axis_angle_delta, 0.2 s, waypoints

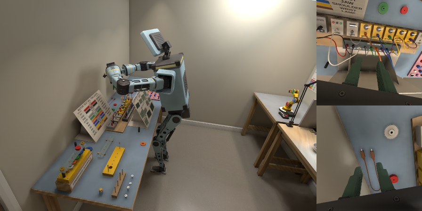R 628 -120 131, 15 5 -99, -99 2 -15, 30. L 458 200 310, -16 -16 -97, 0 -99 16, 30. Base. Camera -166 1584 995, 14 -86 -49, -98 -21 8

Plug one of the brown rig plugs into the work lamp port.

right position: -0.2 1.0 -5.0; rotation: -0.07 -0.50 0.87 0.3
left position: 0.0 0.0 0.0; rotation: 0.03 0.76 -0.65 0.1
base: 0.0 0.0 0.0
